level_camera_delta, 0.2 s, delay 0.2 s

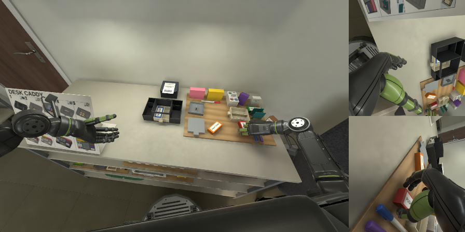R 402 586 372, 1 87 50, -100 0 1, 50, tips 15 14 124, 23 79 125, 6 80 125, -10 40 66, -21 39 60. L -246 411 299, 88 24 41, 29 -95 -7, 96, tips 15 12 123, 21 -106 124, 4 -106 125, -13 -107 122, -28 -104 102. Base. Head -8 50. Camera 617, 0 77 64, 100 0 0

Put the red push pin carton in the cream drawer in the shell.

R500500500500500500484t500508500i500491500m500491500r500500499l500501500 L500500500 B500500500 E500499
